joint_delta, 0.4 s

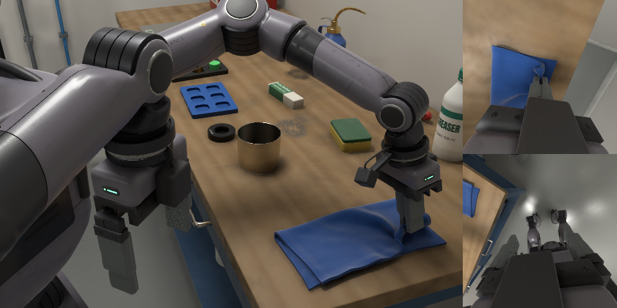R joints 114 3 -80 89 -66 101 -90, 339 34 1087, 0 0 -100, 0 -100 0, 94. L joints -62 135 41 70 115 -60 63, 572 418 917, 23 2 -97, 75 -64 16, 4. Torso joints 330. Camera 604 -294 1464, -38 75 -53, 90 45 -2

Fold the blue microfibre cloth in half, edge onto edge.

L491522510474512490496531
